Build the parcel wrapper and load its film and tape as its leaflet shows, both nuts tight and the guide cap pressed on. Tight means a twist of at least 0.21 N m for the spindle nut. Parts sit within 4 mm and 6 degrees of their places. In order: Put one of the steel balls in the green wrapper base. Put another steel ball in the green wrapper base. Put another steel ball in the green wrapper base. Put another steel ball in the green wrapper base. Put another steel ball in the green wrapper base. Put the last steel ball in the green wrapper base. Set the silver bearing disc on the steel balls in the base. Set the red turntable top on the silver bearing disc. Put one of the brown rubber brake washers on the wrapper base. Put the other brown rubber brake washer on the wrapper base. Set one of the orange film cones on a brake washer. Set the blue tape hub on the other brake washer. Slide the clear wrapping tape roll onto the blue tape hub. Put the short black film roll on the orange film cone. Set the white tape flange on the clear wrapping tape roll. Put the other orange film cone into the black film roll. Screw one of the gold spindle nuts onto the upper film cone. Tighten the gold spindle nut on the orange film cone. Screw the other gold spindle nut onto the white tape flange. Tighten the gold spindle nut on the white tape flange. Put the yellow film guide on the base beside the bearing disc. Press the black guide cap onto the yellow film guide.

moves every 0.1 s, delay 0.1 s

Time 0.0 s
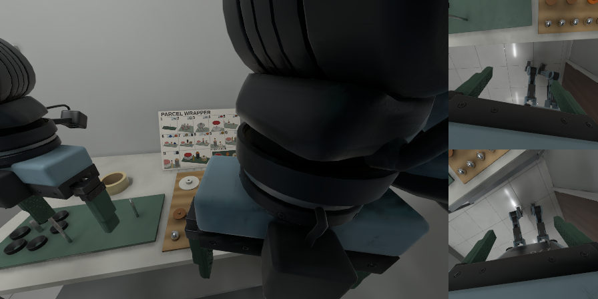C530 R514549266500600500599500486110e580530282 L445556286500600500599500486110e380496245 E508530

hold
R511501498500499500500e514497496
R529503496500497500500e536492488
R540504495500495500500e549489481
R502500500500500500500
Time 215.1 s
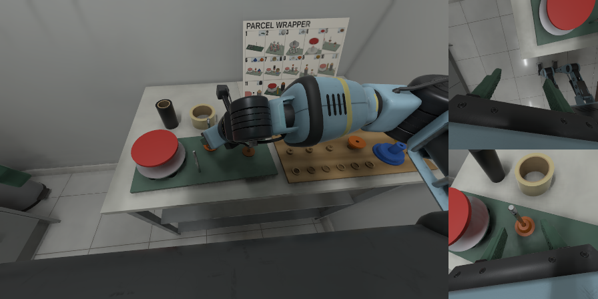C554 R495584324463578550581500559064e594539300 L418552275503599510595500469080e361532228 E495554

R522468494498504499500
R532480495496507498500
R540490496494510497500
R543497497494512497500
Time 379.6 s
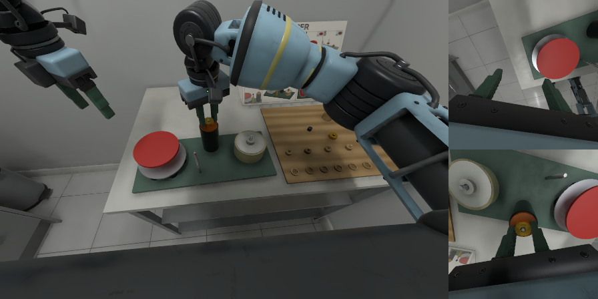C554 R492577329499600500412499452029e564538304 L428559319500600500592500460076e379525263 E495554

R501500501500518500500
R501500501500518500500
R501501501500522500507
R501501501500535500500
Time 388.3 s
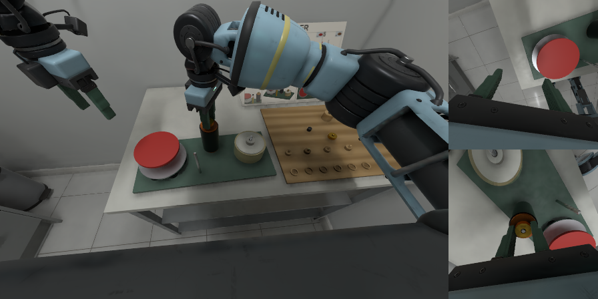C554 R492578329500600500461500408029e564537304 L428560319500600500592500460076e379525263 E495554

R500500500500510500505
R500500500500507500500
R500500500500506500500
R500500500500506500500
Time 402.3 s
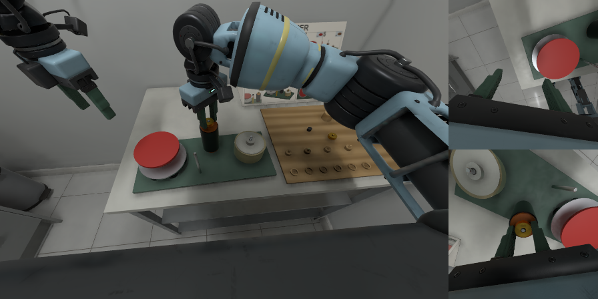C554 R492578329500600501429500430030e564537304 L428560319500600500592500460076e379525263 E495554

R500500500500513500500
R500500500500513500500
R500500500500513500500
R500500500500513500500
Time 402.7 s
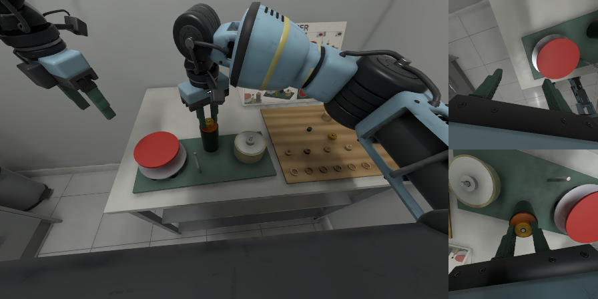C554 R492578329500600501416500445028e564537304 L428560319500600500592500460076e379525263 E495554

R500500500500513500505
R500500500500519500500
R500500500500530500500
R500500500500538500500
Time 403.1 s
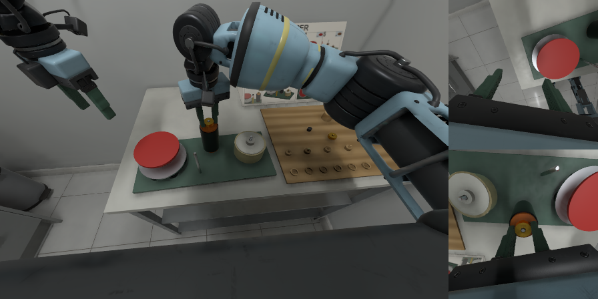C554 R492578329500600501404500473030e564537304 L428560319500600500592500460076e379525263 E495554

R501500500499535500505
R501500500499524500500
R501500500500516500500
R500500500500514500500
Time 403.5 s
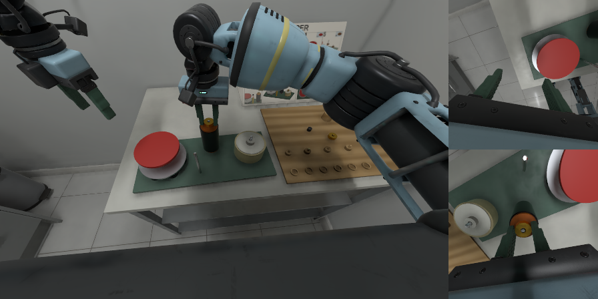C554 R492578329500600500401500511029e564538304 L428560319500600500592500460076e379525263 E495554

R500500501500514500500
R500500500500513500505
R500500500500513500500
R500500500500513500505
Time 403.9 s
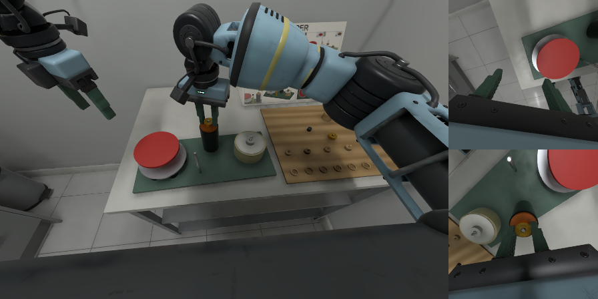C554 R492578329500600500405500531028e564538304 L428560319500600500592500460076e379525263 E495554

R501500500500514500500
R500500500500520500500
R501500500500531500500
R500500500500538500505
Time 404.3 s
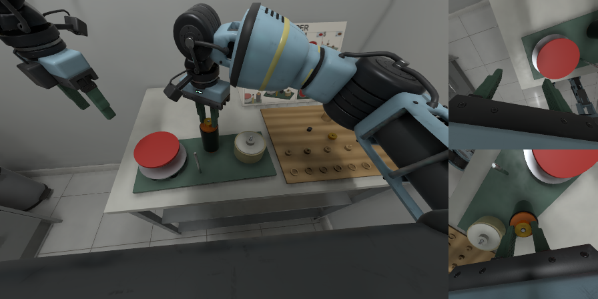C554 R492578329500600500419500558030e564538304 L428560319500600500592500460076e379525263 E495554

R500500500500534499500
R500500500500524500500
R500500500500516500500
R500500500500513500505
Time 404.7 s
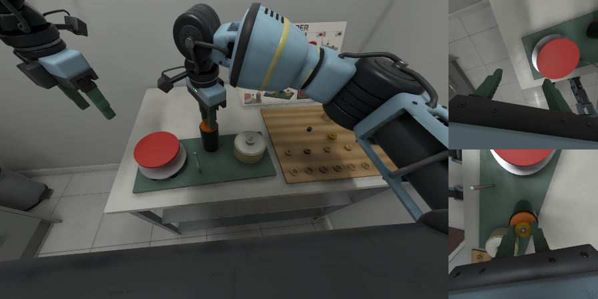C554 R492578329500600500447500585028e564538304 L428560319500600500592500460076e379525263 E495554

R500500500500513500500
R500500500500513500505
R500500500500514500500
R500500500500514500500
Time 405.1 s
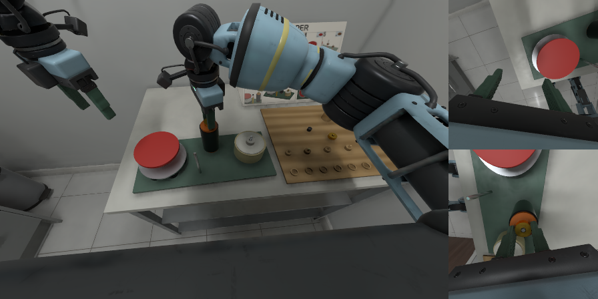C554 R492578329500600500464500593029e564538304 L428560319500600500592500460076e379525263 E495554

R500500500500514500505
R500500500500511500500
R500500500500506500500
hold
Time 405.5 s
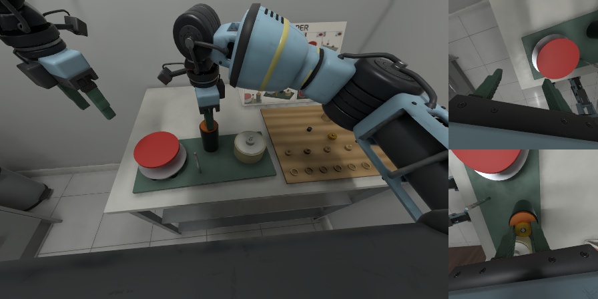C554 R492578329500600500478500598029e564538304 L428560319500600500592500460076e379525263 E495554

hold
hold
hold
R500500500500500500516
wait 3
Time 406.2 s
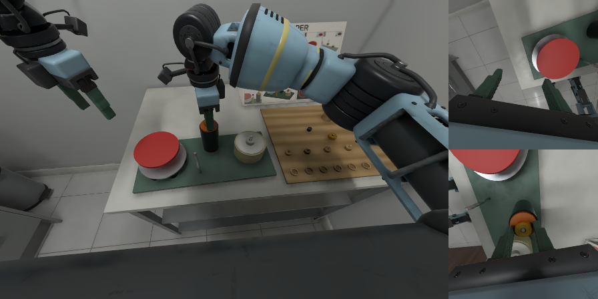C554 R492579329500600500478500598045e564538304 L428560319500600500592500460076e379525263 E495554

hold
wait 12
R500500500500493500500
R500500500500481500500
R500500500500472500500
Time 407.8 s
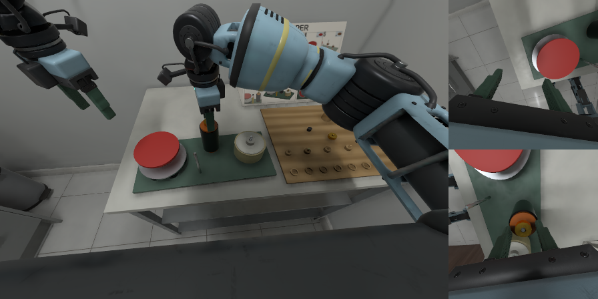C554 R492579329500600500466500594045e564538304 L428560319500600500592500460076e379525263 E495554

R500500500500469500500
R500500500500469500500
R500500500500469500500
R499500500500469500500
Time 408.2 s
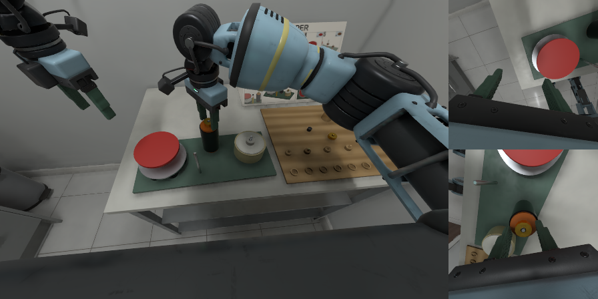C554 R492579329500600500427500568045e564538304 L428560319500600500592500460076e379525263 E495554

R499500500500469500500
R500500500500469500500
R500500500500470500500
R500500500500470500500
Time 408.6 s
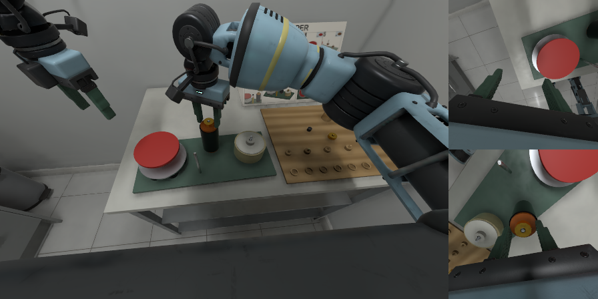C554 R492578329500600500404500529045e564538304 L428560319500600500592500460076e379525263 E495554

R500500500500469500500
R500500500500469500500
R500500499500469500500
R500500499500469500500
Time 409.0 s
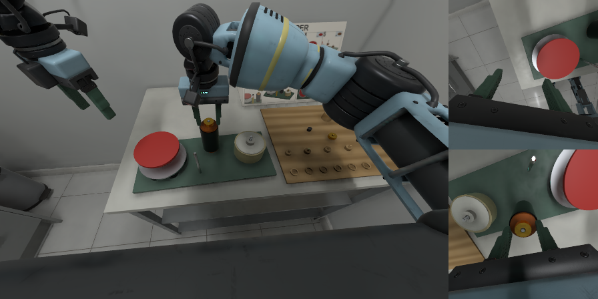C554 R492578329500600500402500483045e564538304 L428560319500600500592500460076e379525263 E495554

R500500500500469500500
R500500501500469500500
R500500501500469500500
R500500500500469501500
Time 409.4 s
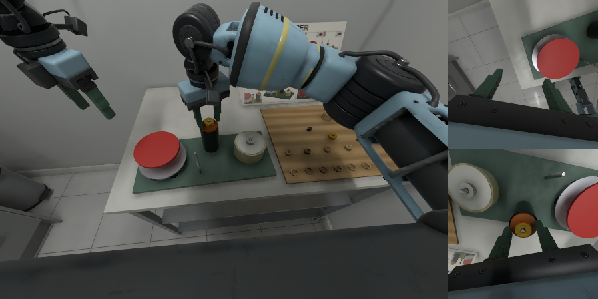C554 R492578329500600500420500440045e564538304 L428560319500600500592500460076e379525263 E495554

R500500500500470501500
R500500500500470500500
R500500500500469500500
R500500500500469500500
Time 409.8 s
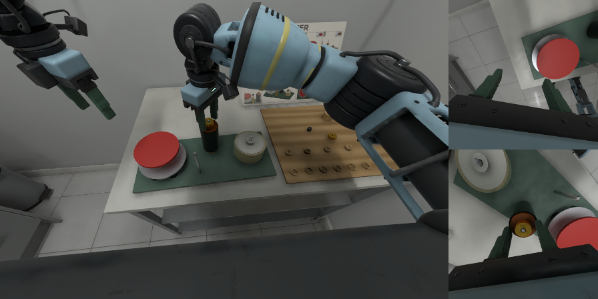C554 R492578329499600500455500411045e564538304 L428560319500600500592500460076e379525263 E495554

R501501500500469500500
R501500500500469500500
R500500500500469500500
R500500500500469500500
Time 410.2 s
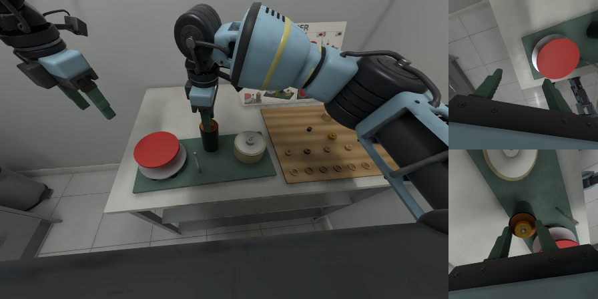C554 R492578329499600500500500400045e564538304 L428560319500600500592500460076e379525263 E495554

R500500500500476500500
R500500500500489500500
hold
hold
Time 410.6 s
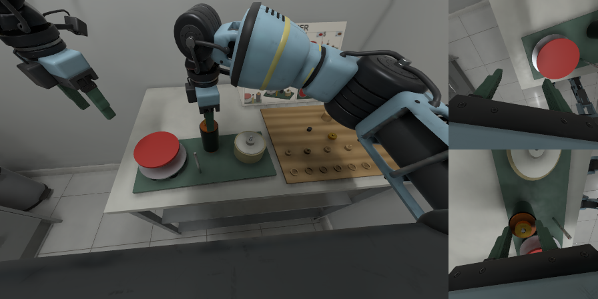C554 R492578329499600499522500402045e564537304 L428560319500600500592500460076e379525263 E495554

hold
R499500500
hold
R500500500
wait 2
R500500500500500500495
hold
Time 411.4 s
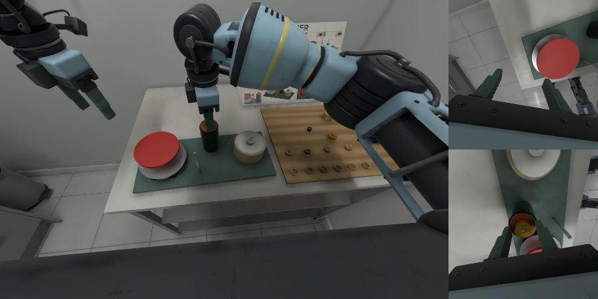C554 R492578329499600499522500402040e564537304 L428560319500600500592500460076e379525263 E495554

R500500500500500500495
hold
R500500500500500500495
hold
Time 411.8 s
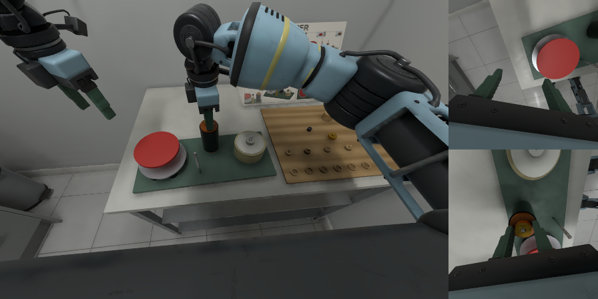C554 R492578329499600499522500402030e564537304 L428560319500600500592500460076e379525263 E495554

R500500500500500500495
hold
R500500500500500500495
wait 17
R500500500500509500500
R500500500500525500500
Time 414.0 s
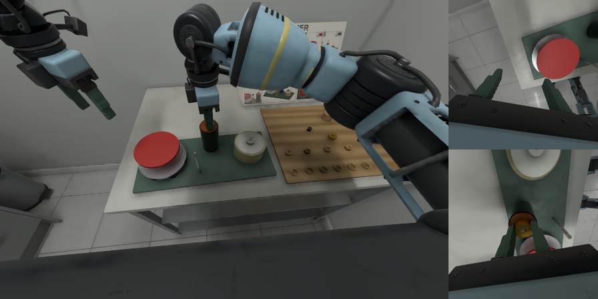C554 R492578329499600499520500402029e564537304 L428560319500600500592500460076e379525263 E495554

R500500500500536500500
R500500500500534500500
R500500500500524500500
R500500500500516500505
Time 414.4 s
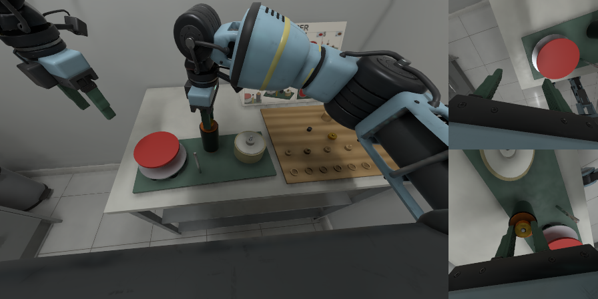C554 R492578329499600500475500403028e564538304 L428560319500600500592500460076e379525263 E495554

R500500500500513500500
R500500500500514500500
R500500500500514500500
R500500500500514500500
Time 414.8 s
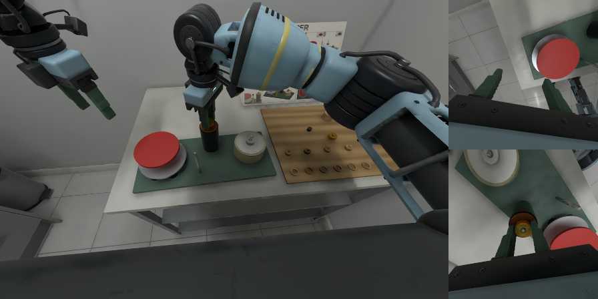C554 R492578329499600500456500410029e564538304 L428560319500600500592500460076e379525263 E495554

R500500500500514500500
R500500500500514500505
R500500500500514500500
R500500500500514500500
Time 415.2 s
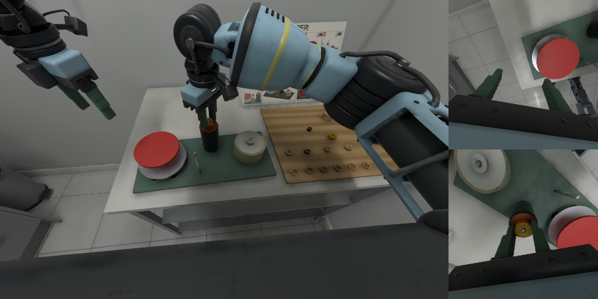C554 R492578329499600501439500421030e564538304 L428560319500600500592500460076e379525263 E495554

R500500500500514500500
R500500500500513500500
R500500500500513500500
R500500500500514500500
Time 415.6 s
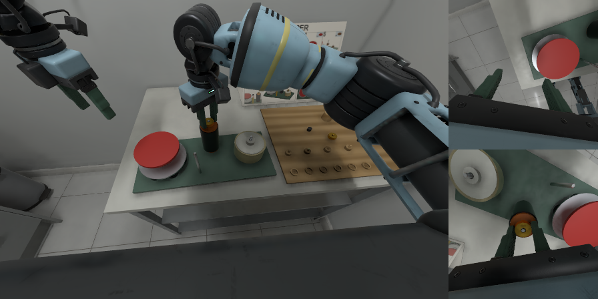C554 R492578329499600501425500434029e564538304 L428560319500600500592500460076e379525263 E495554

R500500500500514500500
R500500500499513500500
R500500500499513500505
R500500500500519500500
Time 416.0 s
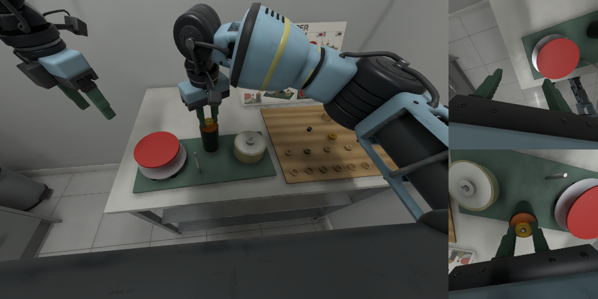C554 R492578329499600500413500451028e564538304 L428560319500600500592500460076e379525263 E495554

R500500500500529500505
R500500500500537500500
R500500500500535500505
R500500500500525500500
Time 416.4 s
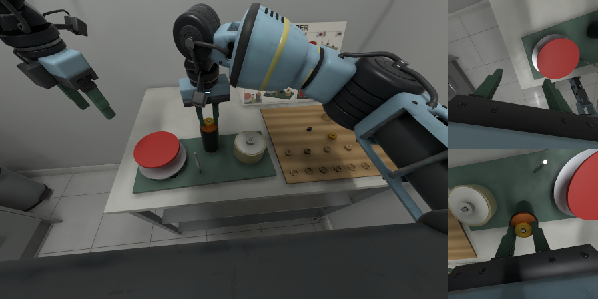C554 R492578329500600501400500493030e564538304 L428560319500600500592500460076e379525263 E495554

R500500500500517500500
R500500500500513500500
R500500500500513500500
R500501500500513500500
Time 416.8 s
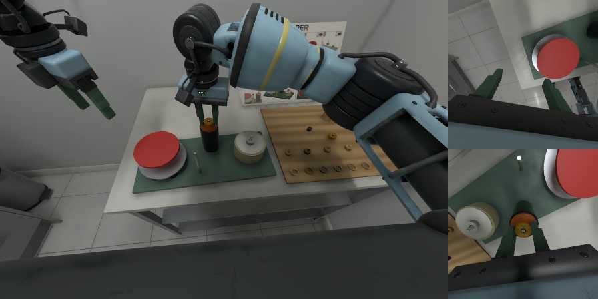C554 R492578329500600501402500518029e564538304 L428560319500600500592500460076e379525263 E495554

R500501500500513500505
R500500500500513500500
R500500500500513500505
R500500500500520500500
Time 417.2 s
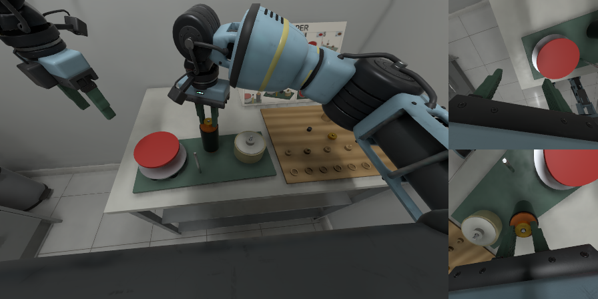C554 R492579329500600501407500537028e564538304 L428560319500600500592500460076e379525263 E495554

R500500500500531500500
R500500500500538500505
R500500500500535500500
R500500500500524500500
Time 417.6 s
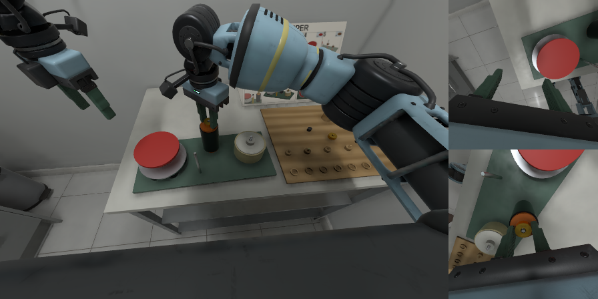C554 R492579329500600501432500574029e564539304 L428560319500600500592500460076e379525263 E495554

R500500500500516500500
R500500501500514500500
R500500500500513500505
R500500500500513500500
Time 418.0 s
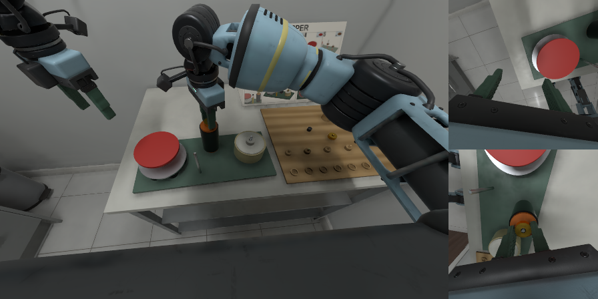C554 R492579329501600500454500589028e563539304 L428560319500600500592500460076e379525263 E495554

R500500500500513500505
R500500500500514500500
R500500500500514500500
R500500500500511500505
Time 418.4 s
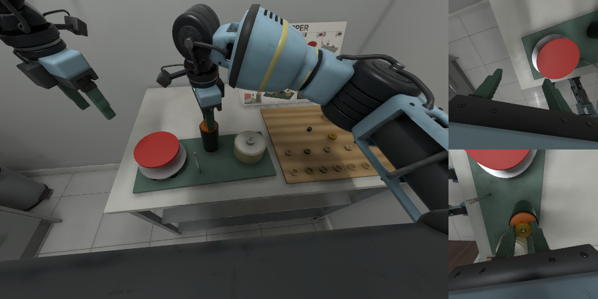C554 R492579329501600500471500596029e563539304 L428560319500600500592500460076e379525263 E495554

R500500500500506500500
hold
hold
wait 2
R500500500500500500517
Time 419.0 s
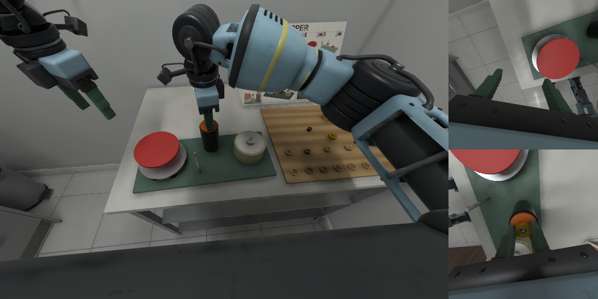C554 R492579329501600500478500597029e563539304 L428560319500600500592500460076e379525263 E495554

hold
hold
hold
hold
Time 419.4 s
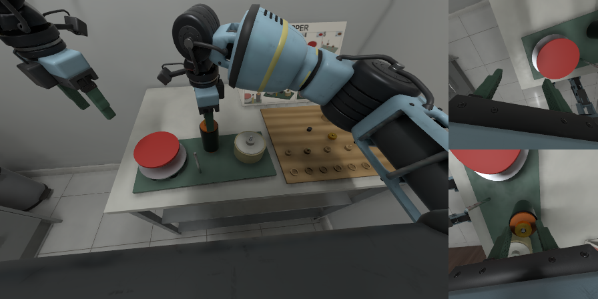C554 R492579329501600500478500597046e563539304 L428560319500600500592500460076e379525263 E495554

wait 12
R500500500500493500500
R500500500500481500500
R500500500500472500500
R500500500500469500500
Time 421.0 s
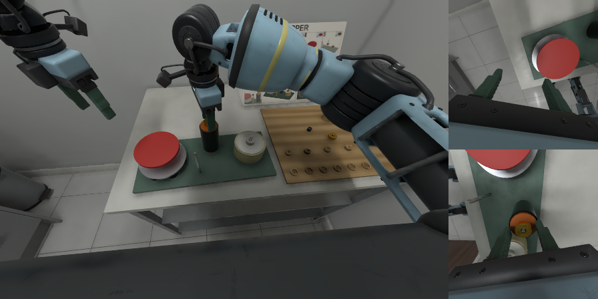C554 R492579329501600500455500589046e563539304 L428560319500600500592500460076e379525263 E495554

R500500500500469500500
R500500500500469500500
R500500500500469500500
R500500500500469500500
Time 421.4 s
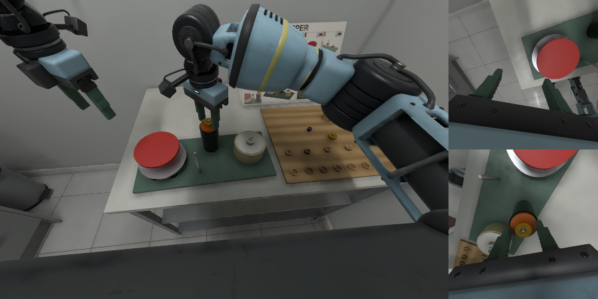C554 R492579329501600500419500559046e564539304 L428560319500600500592500460076e379525263 E495554

R500500500500469500500
R500500501500470500500
R500500501500470501500
R499500500500469501500
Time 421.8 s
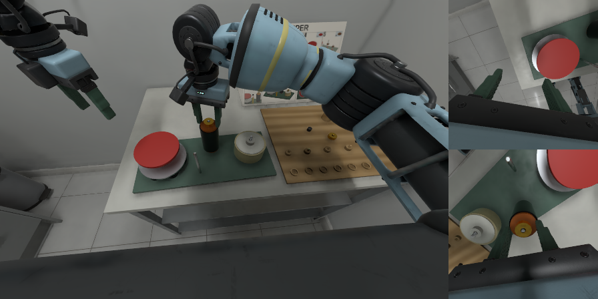C554 R492579329500600501401500517046e564538304 L428560319500600500592500460076e379525263 E495554

R500500499500469500500
R500500500500469500500
R500500500500469500500
R500500500501469500500
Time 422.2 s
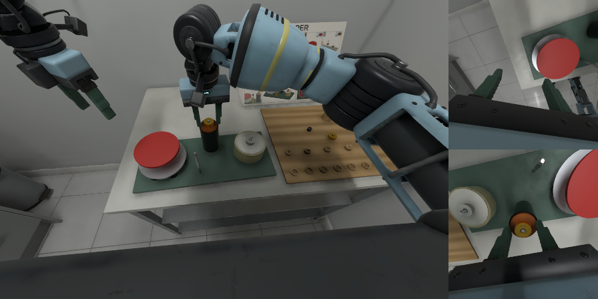C554 R492579329499600500404499471046e564538304 L428560319500600500592500460076e379525263 E495554

R500500500501469500500
R500500500500469500500
R500500500500470500500
R500500500500470500500
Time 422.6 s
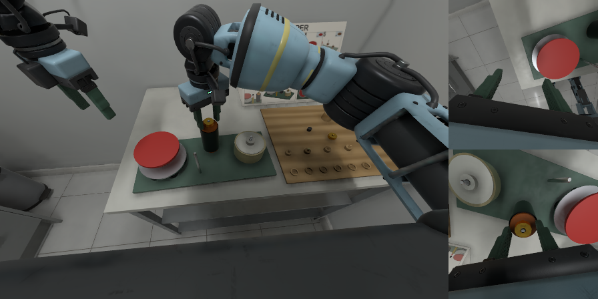C554 R492579329499600501428500431046e564538304 L428560319500600500592500460076e379525263 E495554

R501500500500469500500
R500500500500469500500
R500500500500469500500
R500500500500469500500
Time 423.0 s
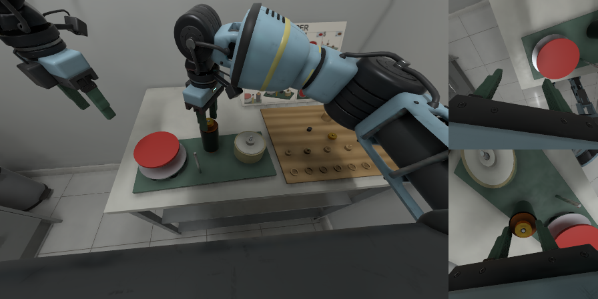C554 R492579329499600500467500406046e564538304 L428560319500600500592500460076e379525263 E495554

R500500500500469500500
R500500500500469500500
R499500499500469500500
R499500499500477500500
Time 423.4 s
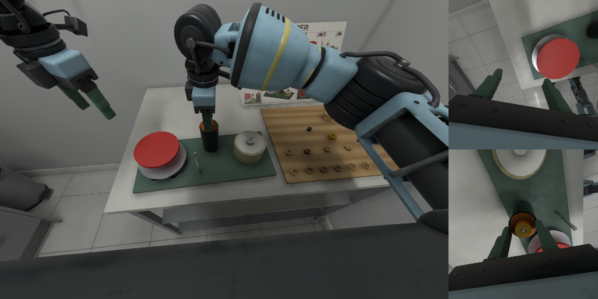C554 R492579329499600500513500401046e564538304 L428560319500600500592500460076e379525263 E495554

R500500500500489500500
hold
hold
hold
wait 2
